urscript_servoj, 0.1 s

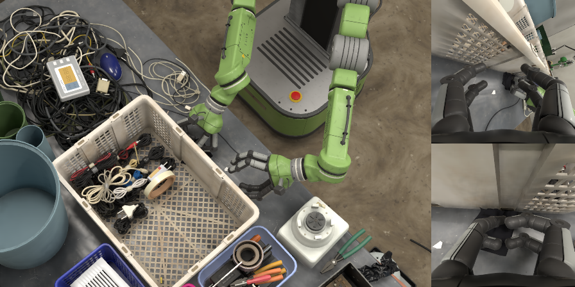R joints -40 40 2 50 133 64 -64, 682 180 16, 72 8 -69, 11 -99 0, 0, tips 1 0 147, 18 11 108, -18 11 108, -18 -11 108. L joints 38 12 45 32 97 -96 88, 650 357 91, 70 -61 -38, -13 -63 77, 60, tips 18 38 147, 18 -38 147, -18 -38 146, -18 38 146. Torso joints 516. Camera 1145 805 1795, -28 -30 -91, -75 66 1
servoj([-0.7039, 0.6901, 0.0276, 0.8809, 2.3187, 1.1161, -1.1114]) # right
rq_move(255) # right
set_thumb([0.001, 0.000, 0.147]) # right
set_index([0.018, 0.011, 0.108]) # right
set_middle([-0.018, 0.011, 0.108]) # right
set_ring([-0.018, -0.011, 0.108]) # right
servoj([0.6696, 0.2122, 0.7907, 0.5564, 1.6883, -1.6743, 1.5406]) # left
rq_move(134) # left
set_thumb([0.018, 0.038, 0.147]) # left
set_index([0.018, -0.038, 0.147]) # left
set_middle([-0.018, -0.038, 0.146]) # left
set_ring([-0.018, 0.038, 0.146]) # left
set_torso([0.516])

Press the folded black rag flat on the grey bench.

servoj([-0.7044, 0.6763, 0.0434, 0.9036, 2.3184, 1.1425, -1.1337]) # right
set_thumb([0.000, 0.000, 0.147]) # right
set_ring([-0.018, 0.038, 0.147]) # left
